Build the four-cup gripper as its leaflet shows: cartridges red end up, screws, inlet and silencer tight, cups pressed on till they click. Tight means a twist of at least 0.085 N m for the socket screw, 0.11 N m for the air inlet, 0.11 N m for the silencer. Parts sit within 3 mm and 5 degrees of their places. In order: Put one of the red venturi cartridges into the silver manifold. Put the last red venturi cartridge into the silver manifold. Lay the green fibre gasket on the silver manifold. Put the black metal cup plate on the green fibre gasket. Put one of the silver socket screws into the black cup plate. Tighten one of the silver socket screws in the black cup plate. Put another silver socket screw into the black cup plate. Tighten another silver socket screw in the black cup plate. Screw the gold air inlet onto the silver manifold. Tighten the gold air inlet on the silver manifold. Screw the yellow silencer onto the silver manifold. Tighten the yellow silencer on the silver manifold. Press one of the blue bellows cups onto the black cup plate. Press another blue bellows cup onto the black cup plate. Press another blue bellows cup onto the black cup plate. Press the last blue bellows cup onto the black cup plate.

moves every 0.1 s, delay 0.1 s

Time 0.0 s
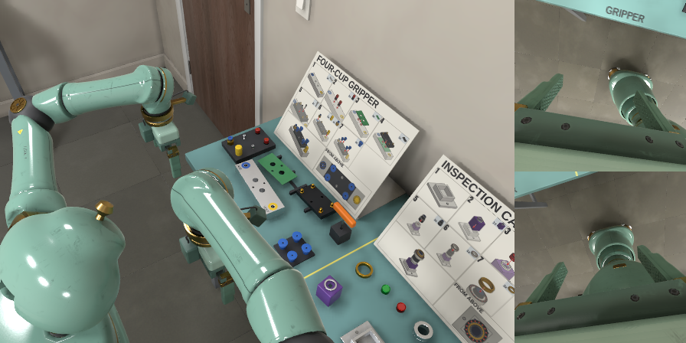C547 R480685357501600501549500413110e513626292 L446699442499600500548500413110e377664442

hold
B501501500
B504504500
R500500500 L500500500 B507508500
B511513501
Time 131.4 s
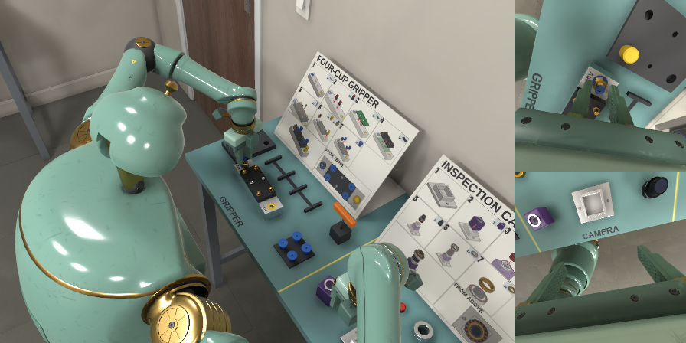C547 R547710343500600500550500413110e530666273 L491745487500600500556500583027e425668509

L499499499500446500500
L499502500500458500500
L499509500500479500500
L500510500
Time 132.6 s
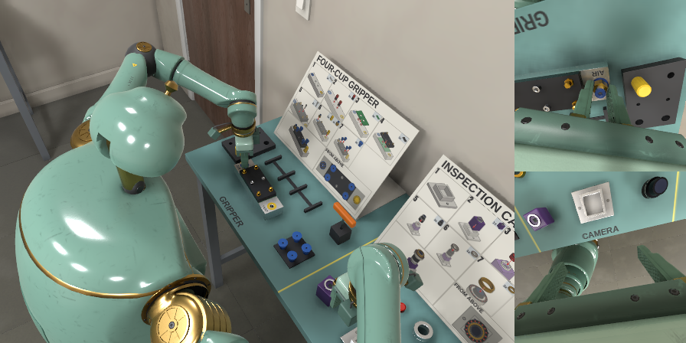C547 R547710343500600500550500413110e530666273 L491748487500600500504500600022e425671509

L499500500500559500500e502491499
L499500500500560500500
L499500500501560500500
L499500500501560501500
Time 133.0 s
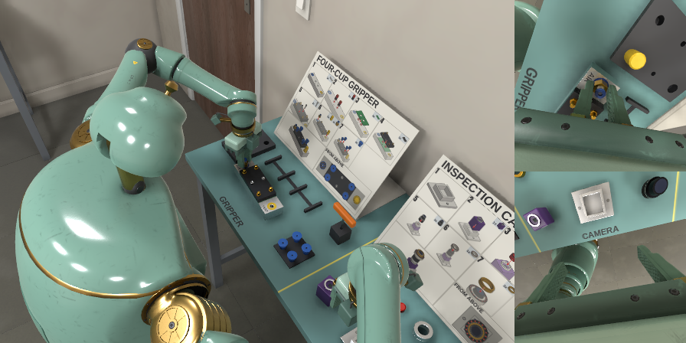C547 R547711343500600500550500413110e530666273 L491748487500600500578500563022e426668508

L499500500501560501500
L499500500500559500500e504492498
L499500500500559501500
L499500500501560501500
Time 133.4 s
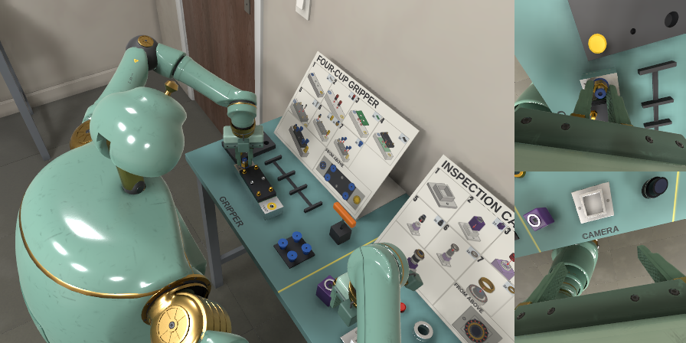C547 R547710343500600500550500413110e530666273 L491748487501600500598499481022e427665508

L499500500501560500500e500500500
L499500500500547500500
L499499500500524501500
L500499500500506501494
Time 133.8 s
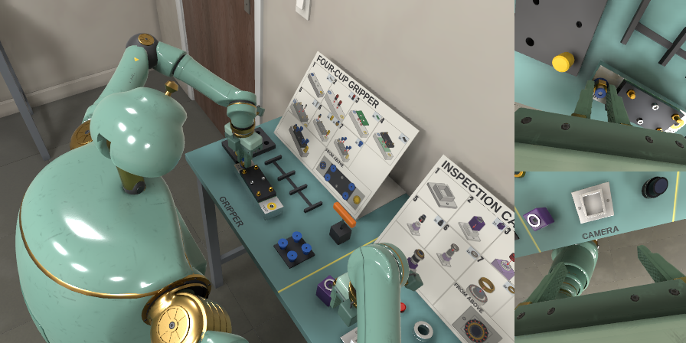C547 R547710343500600500550500413110e530667273 L491748487501600500560500420020e427665508

hold
hold
hold
hold
L499499500500500500510
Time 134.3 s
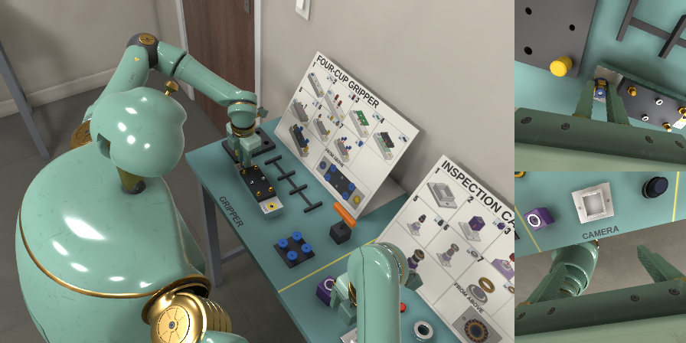C547 R547710343500600500550500413110e530667273 L491748487500600500559500419019e428664508

L499499500500500500508
hold
L500500500
L500497500
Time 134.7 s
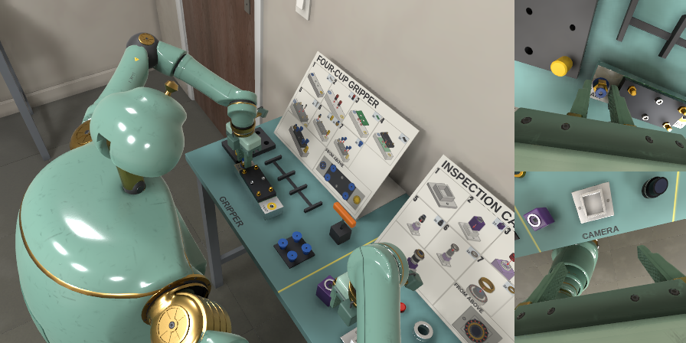C547 R547710343500600500550500413110e530667273 L491748487500600500559500419027e428664508

L500492500
L499483500500497500500
L499474501500493500500
L498474505500481499506
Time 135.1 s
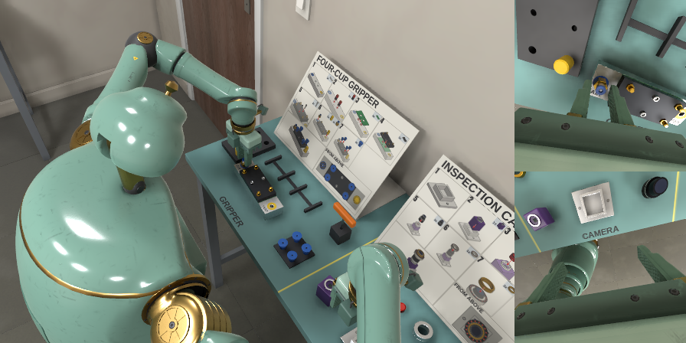C547 R547710343500600500550500413110e530667273 L491743487500600500561500421027e426662508

L497483509500465500500
L496493512500454500500
L496498513500450500500
L496499513500449500500
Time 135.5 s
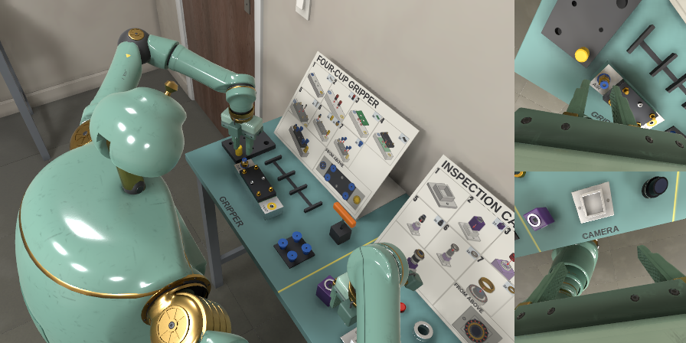C547 R547710343500600500550500413110e530667273 L489737492500600500596500471033e422662508

L495499513500449500500
L496499513500449500500
L496500513500449499500
L496501513500450499500
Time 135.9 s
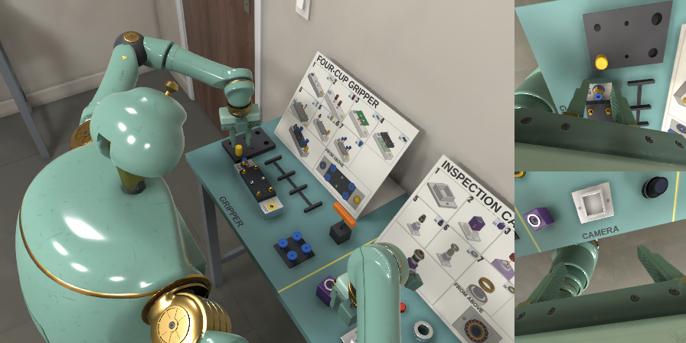C547 R547710343500600500550500413110e530667273 L488737496500600500594500535033e418665509

L495502513500450500500e493504501
L496505510500460500500e498501500
L498508506500476500500e500502500
L499508502500489500500e501503500
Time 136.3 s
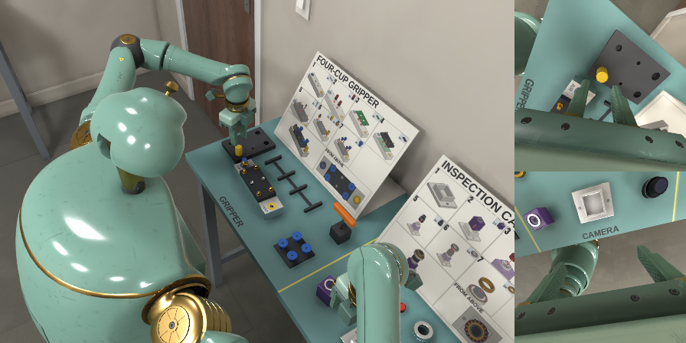C547 R547710343500600500550500413110e530666273 L487739501500600500555500584033e417666509

Le499505501
hold
hold
hold
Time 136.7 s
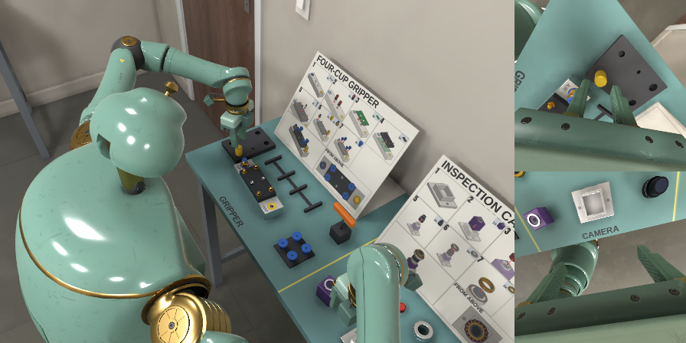C547 R548711343500600500550500413110e530667273 L487740502500600500550500587033e417668509

L499500500
hold
L500503500
L499506500
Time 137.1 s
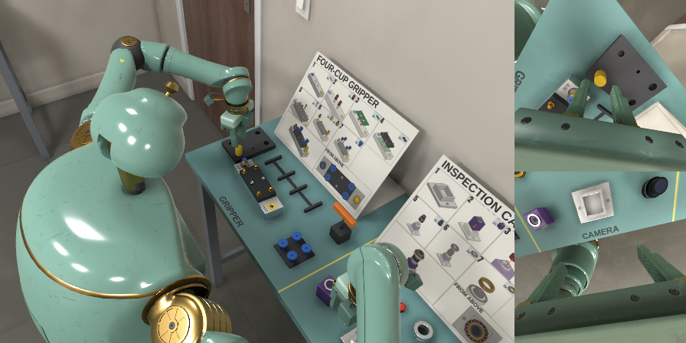C547 R547710343500600500550500413110e530667273 L487741502500600500550500586033e417668509

L499508500
L499509500
L500513500
L499516500
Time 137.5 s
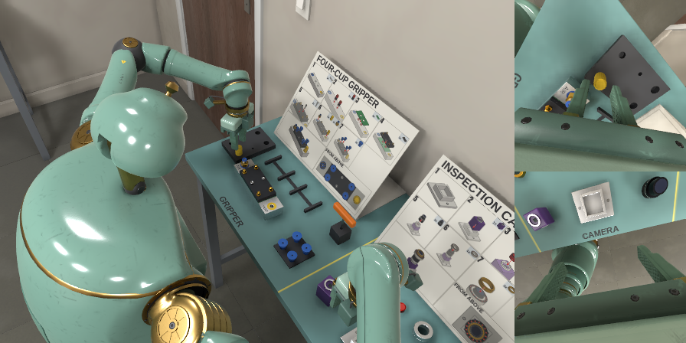C547 R547710343500600500550500413110e530667273 L486744502500600500550500586033e417670510

L499512500
L499504500500500499467
hold
L500499500
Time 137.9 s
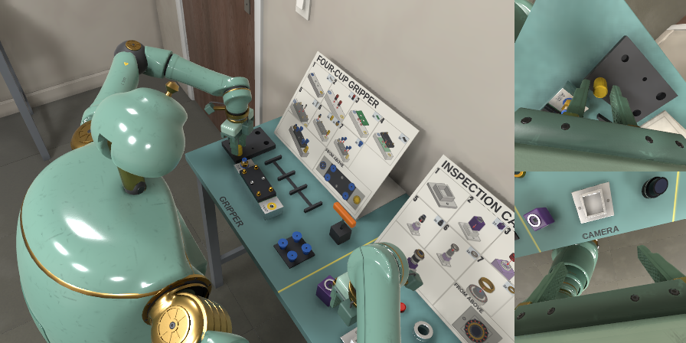C547 R547710343500600500550500413110e530667273 L486748502500600500550500586020e417671510

hold
L500499499
L500493499
L500486499500499500500
L501475495500493500500
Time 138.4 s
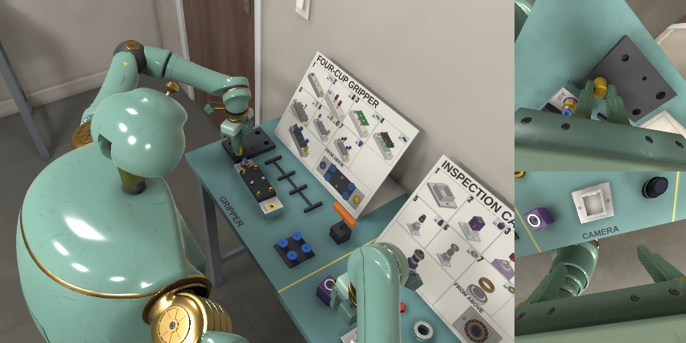C547 R547710343500600500550500413110e530667273 L486747502501600500550499587020e417670510

L504468490500483501500
L508471481500468501500e509487498
L512482473500455500500e515492498
L513492469500448500500e520498498
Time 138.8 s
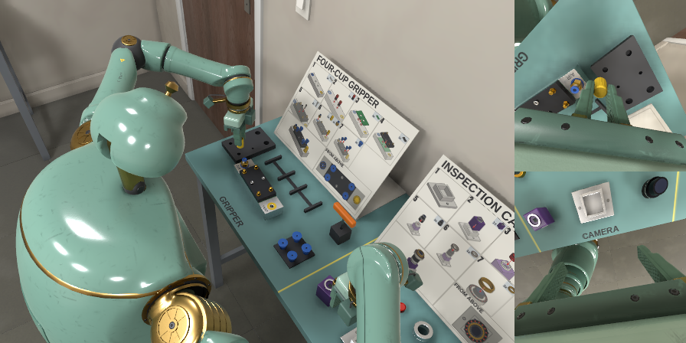C547 R547710343500600500550500413110e530666273 L489735496500600501519499598020e420666509

L514498468499446500500
L514499468499446499500
L514500468499446499500
L514500468500446499500
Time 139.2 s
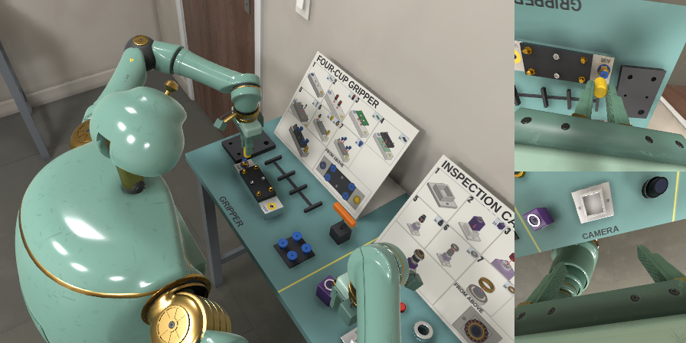C547 R547711343500600500550500413110e530666273 L495734483500600500444500583020e429668508

L514500469500446500500
L513499469499446500500
L513499468499446500500e527506492
L513500468500447499500
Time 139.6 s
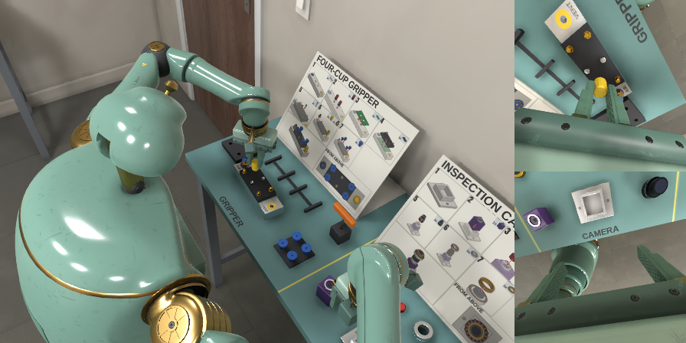C547 R547710343500600500550500413110e530666273 L500734470500600500402500519020e440671505

L514500468500446499500
L514500469499446500500
L513501469499446500500
L512505471499450500500
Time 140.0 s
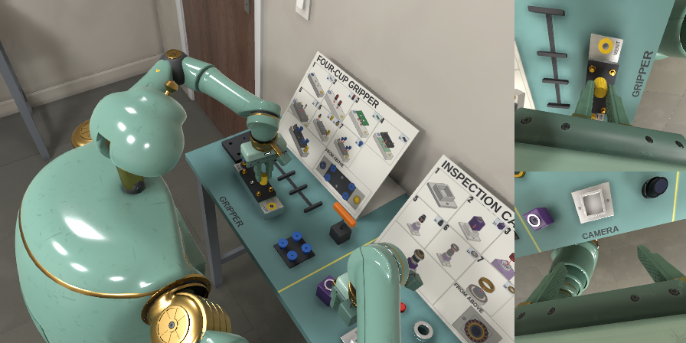C547 R547710343500600500550500413110e530666273 L506734456500600501417500444020e451676500

L511509474500456499500
L507512484500472500500
L502513493500487500500
L500508498
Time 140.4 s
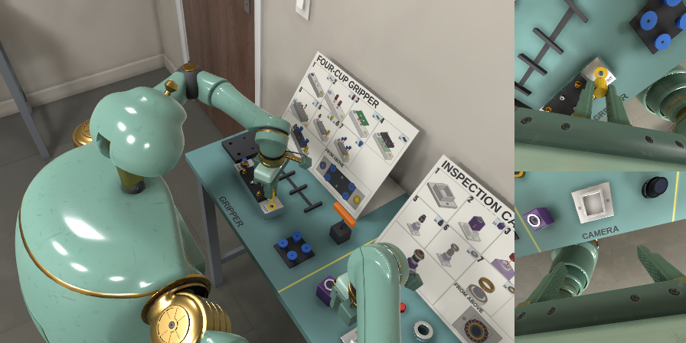C547 R548711343500600500550500413110e530666273 L510738447500600501456501410020e457682497

hold
hold
hold
L500505501
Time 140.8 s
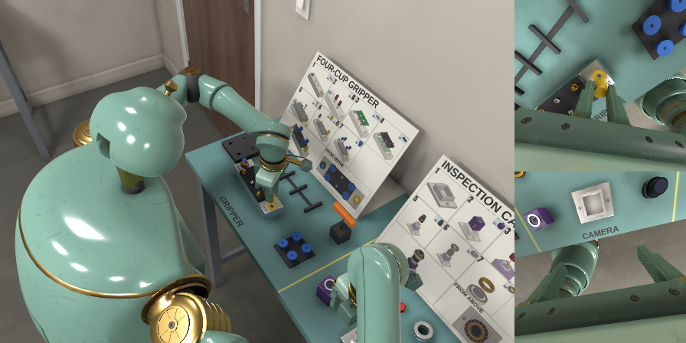C547 R547710343500600500550500413110e530666273 L510740447500600501457501410020e457683496

L501510501
L501512501
L500511500
hold
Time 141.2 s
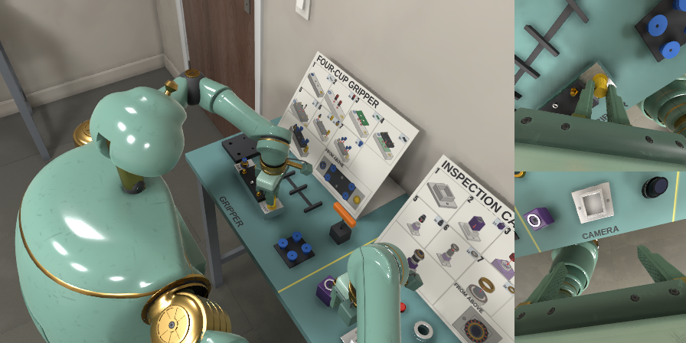C547 R547710343500600500550500413110e530666273 L510744447500600501457500410020e457685496

L500502500
hold
hold
L500501500500524499500
L500501500500549499500
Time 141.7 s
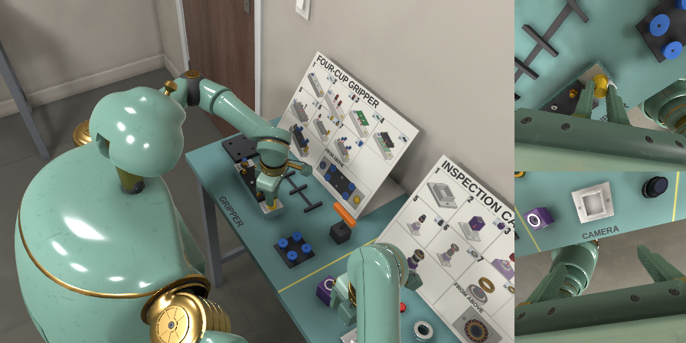C547 R547710343500600500550500413110e530666273 L510744447500600500446500416020e457685496

L500501500500560500500
L499500500500561500500
L499500500500561500500e503483499
L499500499501561500500
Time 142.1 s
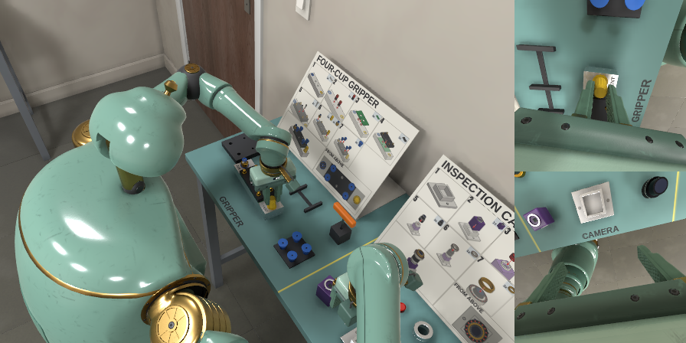C547 R547711343500600500550500413110e530666273 L510744447500600500401500487020e458678496

L499500499501561499500
L499500500500560500500
L499500500500561500500
L499500500501561500500
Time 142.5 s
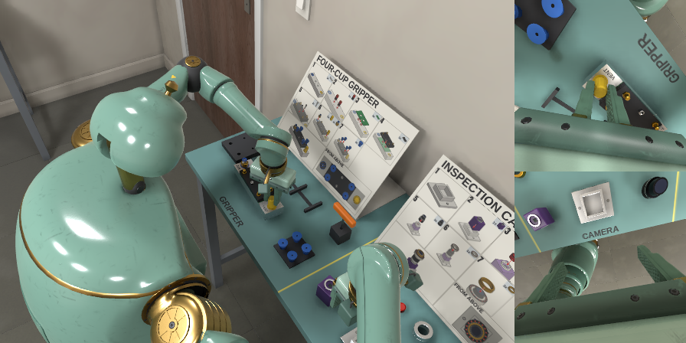C547 R547710343500600500550500413110e530666273 L510745448500600500427500569020e459673496

L499500500501561500500
L499500500500561500500
L499500500501561500500
L499500500501560500500
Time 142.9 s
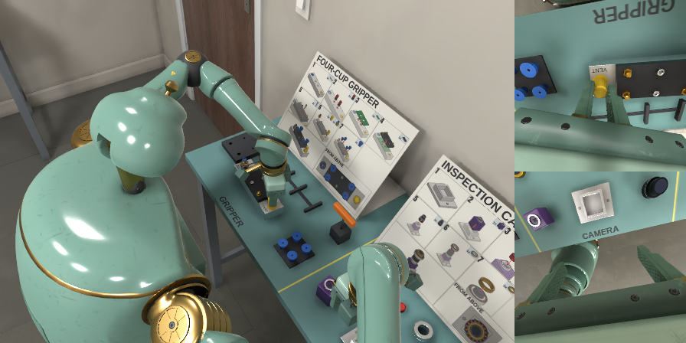C547 R547710343500600500550500413110e530666273 L510745448500600500507500600020e460668495

L499500500501561500500
L500500500501561500500
L500500500501561500500
L500500500501560500500e503487495
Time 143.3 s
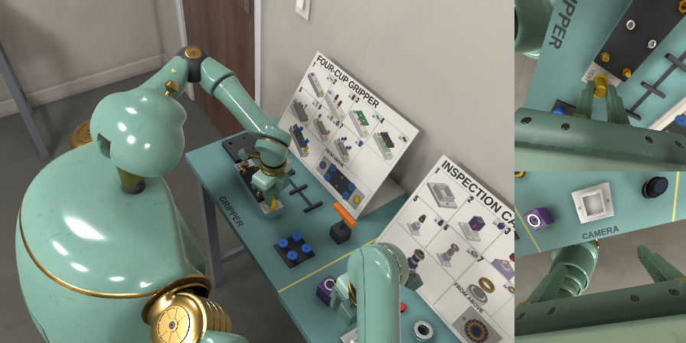C547 R547710343500600500550500413110e530666273 L510745448500600500582500558020e460664494

L500500499501561500500
L500500499501561500500
L500500499501560500500
L500500499500560500500
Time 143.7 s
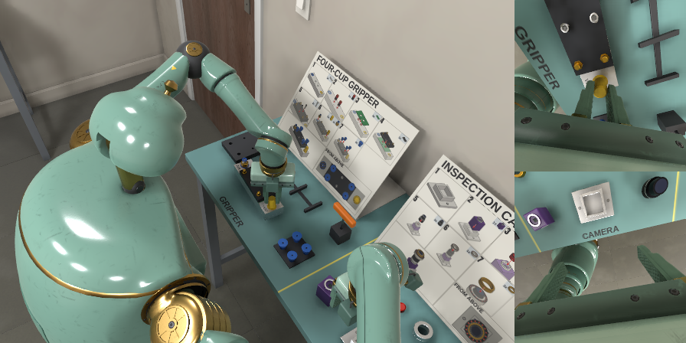C547 R547710343500600500550500413110e530666273 L510745448500600500597500474020e461660492

L500500499500561500500
L500500499501561500500
L500500499501561500500
L500500499501561500500
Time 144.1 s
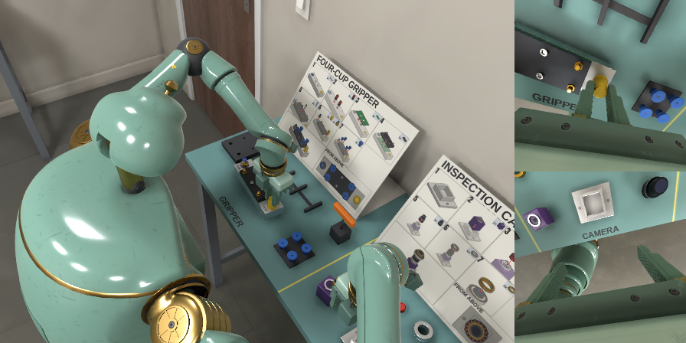C547 R547710343500600500550500413110e530666273 L510745448500600500541500409020e462657491

L499500499501561500500
L499500499501557500500
L499500499501536500500
L500500499500514500500
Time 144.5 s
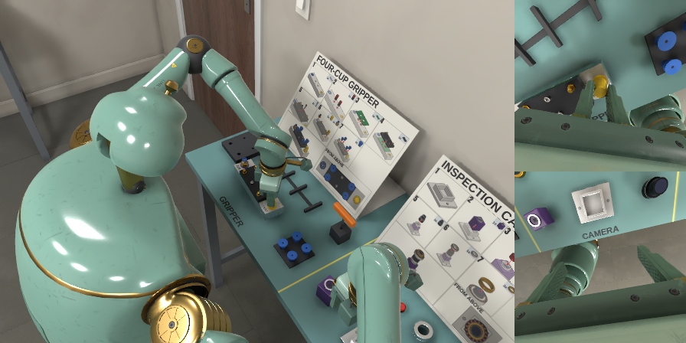C547 R547710343500600500550500413110e530666273 L510745448500600500468500405020e462655490

hold
hold
L500500499500500500510
hold
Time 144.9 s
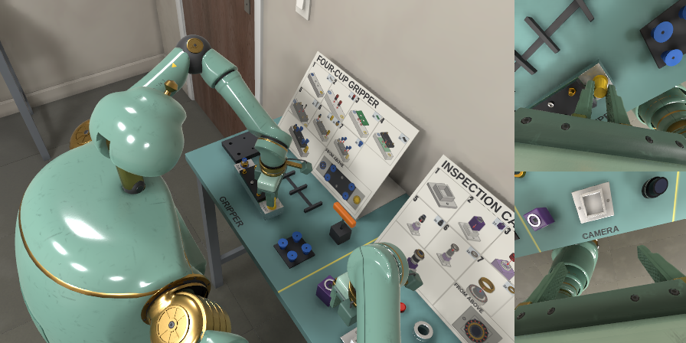C547 R547710343500600500550500413110e530666273 L510745448500600500466500406029e462655490

hold
hold
L499499500500496500500
L499499500500475500500
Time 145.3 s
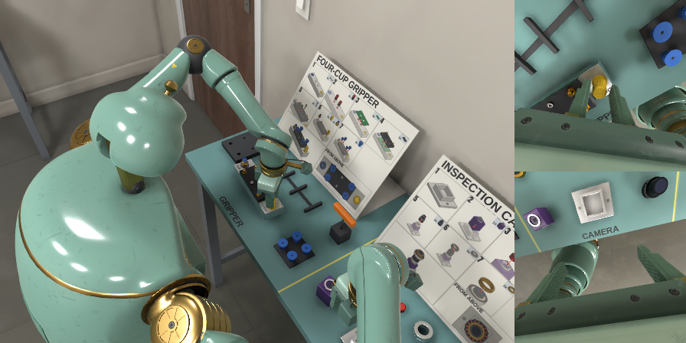C547 R547710343500600500550500413110e530666273 L510745447500600500468500405030e462655490

L499499501500453500500
L500499501500441500500
L500499501500439499500
L500500500500439499500
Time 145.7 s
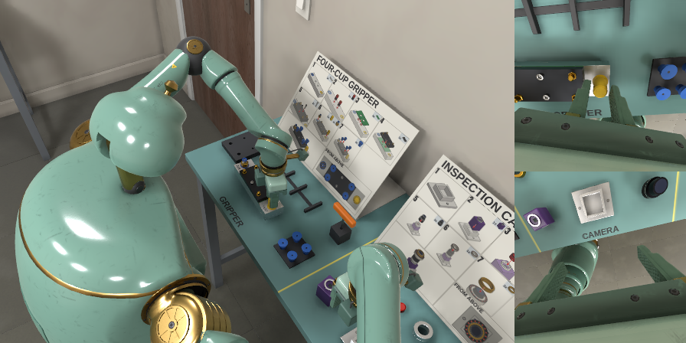C547 R547710343500600500550500413110e530666273 L510745448500600501543501410030e462657491

L499500499499439500500e498504503
L499500500499439500500
L500499500500439500500
L500499500500439500500
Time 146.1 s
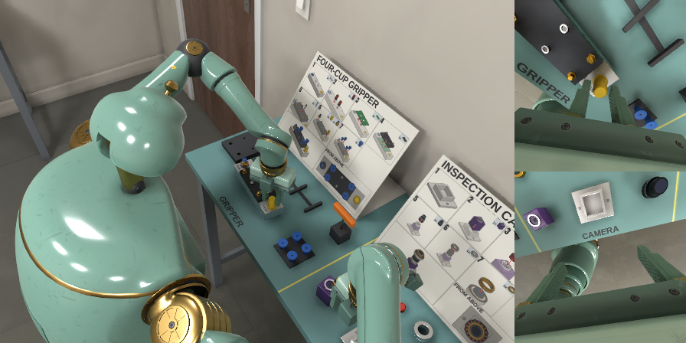C547 R547710343500600500550500413110e530666273 L510745448500600500597500476030e461660492

L499500500500439499500
L499500500500439499500
L500500500499440499500
L500500499499439500500
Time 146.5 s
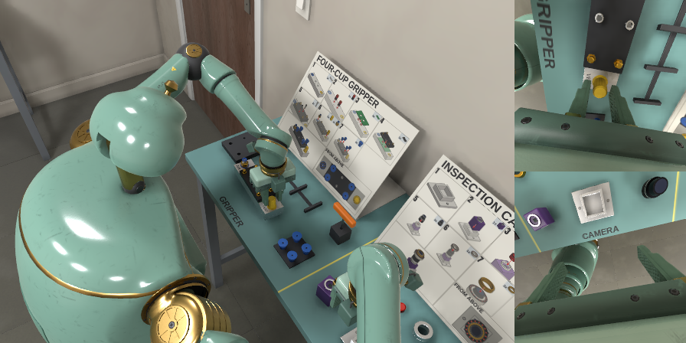C547 R547710343500600500550500413110e530666273 L510745448500600500580500560030e460664493

L499500500500439500500
L499500500500438500500
L500499500500439499500
L500500500500439500500
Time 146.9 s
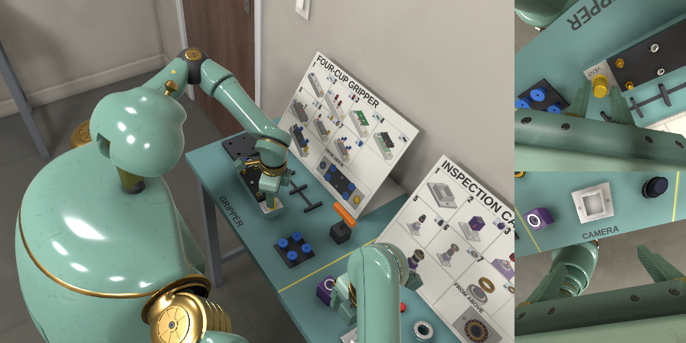C547 R547710343500600500550500413110e530666273 L510745448500600500504500600030e460668495

L500500499500439500500
L500500500500439500500e499509502
L499500500500439500500
L499499500500439500500
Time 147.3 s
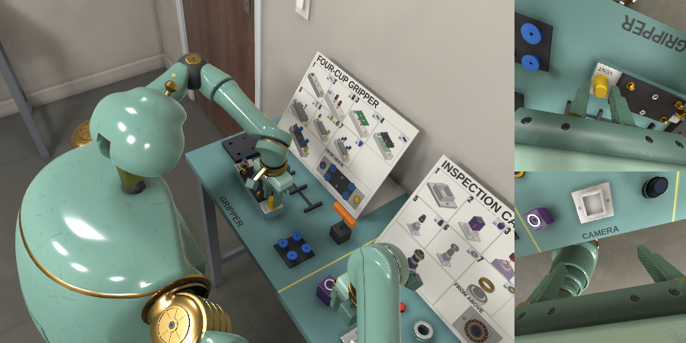C547 R547711343500600500550500413110e530667273 L510745448500600500425500566030e459672496

L499499500500439499500
L499500500500439499500
L500500499499439500500
L500500499499439500500
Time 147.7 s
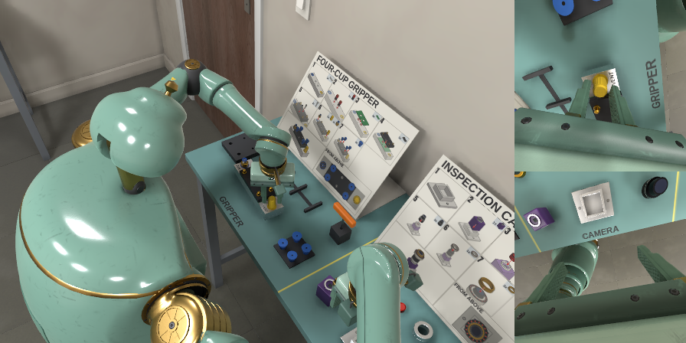C547 R547710343500600500550500413110e530667273 L510745448500600500401500483030e458678496

L500500500500439500500
L499500500500439500500
L499500500500443500500e499511499
L499500500500464500500
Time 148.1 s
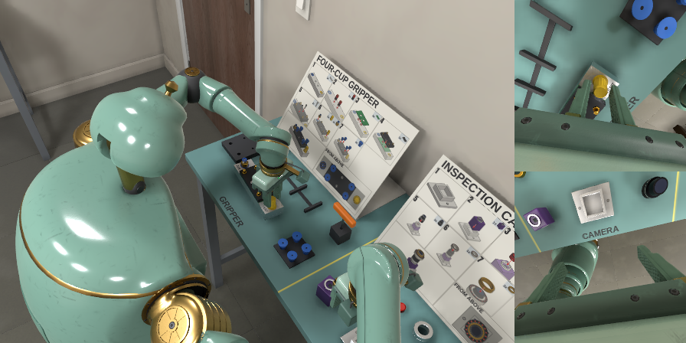C547 R547710343500600500550500413110e530666273 L510745448500600500450500414030e457684497

L500500500500487500470
L500500500
L500499500500500500500
hold
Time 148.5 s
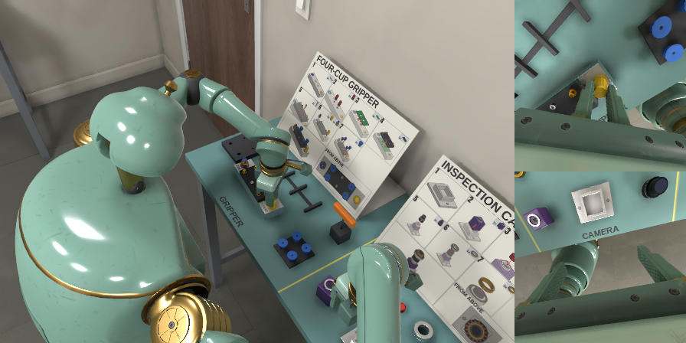C547 R547710343500600500550500413110e530666273 L510745448500600500460500408020e457685496

L500499500500504500500
L500499500500525500500
L500499500500547500500
L500499500500559500500
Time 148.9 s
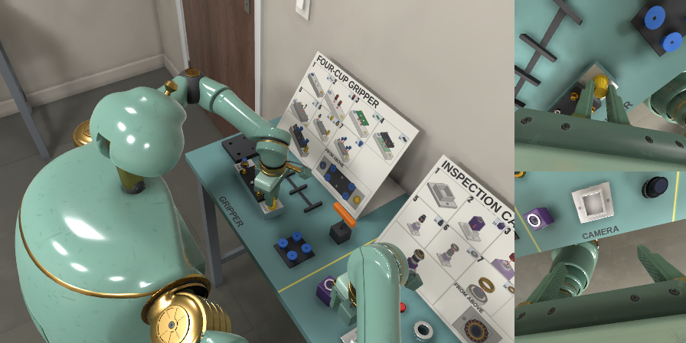C547 R547710343500600500550500413110e530666273 L510745448500600500432500427020e457683496

L500499500500561500500
L500499500501561500500
L500499500501561500500
L500499500501561500500
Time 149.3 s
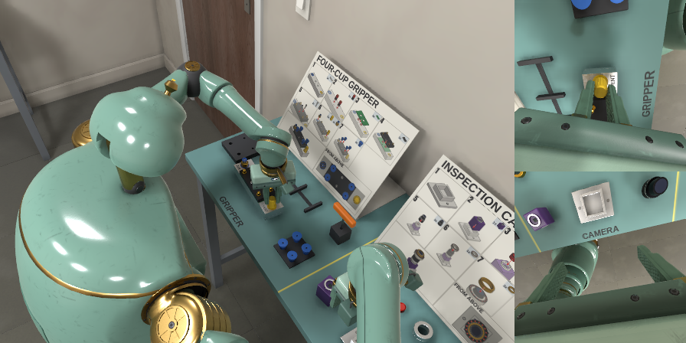C547 R547710343500600500550500413110e530666273 L510745448500600500400500507020e458677496

L500499500501561500500
L500499500501561500500
L500499500501562500500e503484497
L500499500501562500500
